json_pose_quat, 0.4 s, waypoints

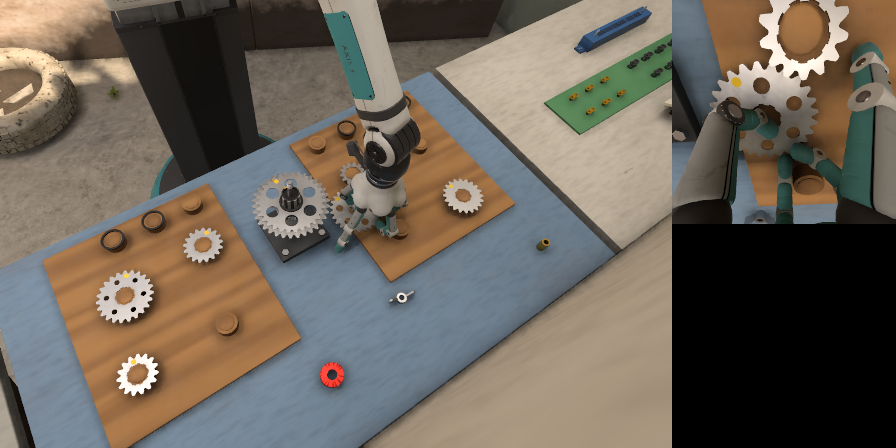R 570 272 1, -1 0 -100, 69 72 0, 27, tips 0 -23 133, 104 -34 136, 9 13 128, -14 22 133, -96 -31 142. Base. Camera 942 21 770, -43 20 -88, 33 94 5
{"arm": {"position": [0.570, 0.272, 0.001], "rotation": [0.004, -0.374, -0.927, 0.000], "gripper": 0.027, "thumb": [0.000, -0.023, 0.133], "index": [0.104, -0.034, 0.136], "middle": [0.009, 0.013, 0.128], "ring": [-0.014, 0.022, 0.133], "little": [-0.096, -0.031, 0.142]}, "base": [0.000, 0.000, 0.000]}

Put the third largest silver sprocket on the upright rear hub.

{"arm": {"position": [0.577, 0.270, 0.006], "rotation": [0.001, -0.374, -0.927, 0.000], "gripper": 0.012, "thumb": [0.000, -0.015, 0.126], "index": [0.096, -0.031, 0.142], "ring": [-0.008, 0.011, 0.126], "little": [-0.092, -0.030, 0.144]}}
